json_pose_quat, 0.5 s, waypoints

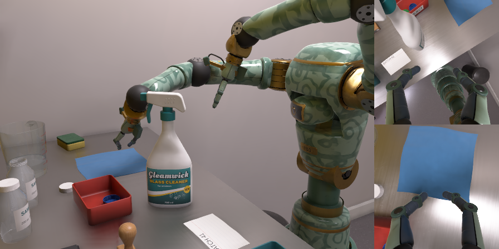R 542 -236 85, 12 -49 -87, -97 -24 1, 20, tips 0 -18 96, 0 13 96. L 370 -36 232, 30 -22 -93, -58 -82 1, 46, tips 0 29 97, 0 -28 96. Camera 783 628 405, -43 -86 -28, -89 45 -1
{"right": {"position": [0.542, -0.236, 0.085], "rotation": [0.162, 0.762, -0.593, 0.203], "gripper": 0.020, "thumb": [0.000, -0.018, 0.096], "index": [0.000, 0.013, 0.096]}, "left": {"position": [0.370, -0.036, 0.232], "rotation": [0.062, 0.936, -0.296, 0.182], "gripper": 0.046, "thumb": [0.000, 0.029, 0.097], "index": [0.000, -0.028, 0.096]}}

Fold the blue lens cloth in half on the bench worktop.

{"right": {"position": [0.554, -0.229, 0.065], "rotation": [0.171, 0.756, -0.595, 0.215], "gripper": 0.026, "index": [0.000, 0.018, 0.097]}, "left": {"position": [0.330, -0.047, 0.158], "rotation": [0.098, 0.893, -0.369, 0.237], "gripper": 0.047, "thumb": [0.000, 0.029, 0.096]}}
